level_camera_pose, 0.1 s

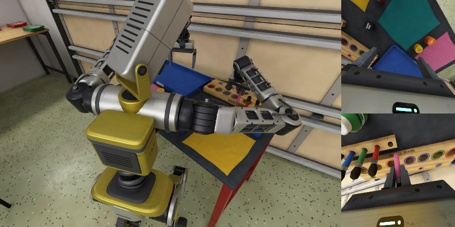R 361 523 754, 28 91 30, -73 0 69, 14. L 47 392 829, 0 100 0, -96 0 27, 110. Base. Camera 648, -2 66 75, 100 3 0
R590631439528591530427500569014 L512598457500600500404500527110 B500500500

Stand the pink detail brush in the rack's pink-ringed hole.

R592630449527591533423500564010
